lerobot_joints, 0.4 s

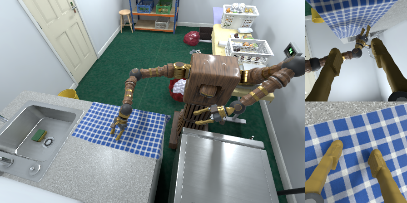R joints 98 74 80 86 -118 -60 -127, 568 -579 936, 54 -34 -77, -53 -85 0, 45. L joints 149 12 39 115 -109 20 59, 419 -83 1084, 18 -84 -51, 98 21 0, 50. Torso joints 332. Camera 876 -213 1796, -58 -17 -79, -23 97 -4
{"right_j1.pos": 98.0, "right_j2.pos": 73.7, "right_j3.pos": 80.5, "right_j4.pos": 85.6, "right_j5.pos": -118.4, "right_j6.pos": -60.0, "right_j7.pos": -127.5, "right_grip.pos": 45, "left_j1.pos": 148.9, "left_j2.pos": 12.0, "left_j3.pos": 38.9, "left_j4.pos": 115.3, "left_j5.pos": -108.6, "left_j6.pos": 19.9, "left_j7.pos": 58.8, "left_grip.pos": 50, "t1.pos": 332.4}

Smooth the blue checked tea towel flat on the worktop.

{"right_j1.pos": 95.4, "right_j2.pos": 68.9, "right_j3.pos": 78.7, "right_j4.pos": 79.5, "right_j5.pos": -123.2, "right_j6.pos": -51.6, "right_j7.pos": -124.7, "right_grip.pos": 45, "left_j1.pos": 148.8, "left_j2.pos": 11.8, "left_j3.pos": 38.8, "left_j4.pos": 115.1, "left_j5.pos": -108.7, "left_j6.pos": 20.1, "left_j7.pos": 59.0, "left_grip.pos": 50, "t1.pos": 332.4}
